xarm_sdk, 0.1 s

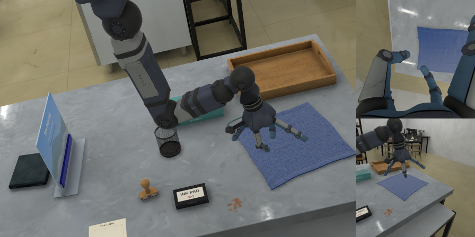R 340 -99 201, 22 -6 -97, 52 85 6, 39, tips 0 -27 147, 115 0 129, 0 28 146, -114 0 129. Base. Camera 120 -1268 1320, -2 78 -63, 98 -12 -18
arm.set_servo_cartesian([339.6, -99.5, 200.9, 176.3, 12.5, 147.7])
arm.set_gripper_position(220)
arm.move_thumb(0.0, -27.2, 146.7)
arm.move_index(114.9, 0.0, 128.6)
arm.move_middle(0.0, 27.6, 146.5)
arm.move_ring(-114.3, 0.0, 129.2)
base.move(0.0, 0.0, 0.0)

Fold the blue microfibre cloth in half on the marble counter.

arm.set_servo_cartesian([339.6, -99.5, 193.2, 176.3, 12.5, 147.7])
arm.set_gripper_position(218)
arm.move_index(115.0, 0.0, 128.5)
arm.move_middle(0.0, 27.2, 146.4)
base.move(0.1, 0.3, 0.0)
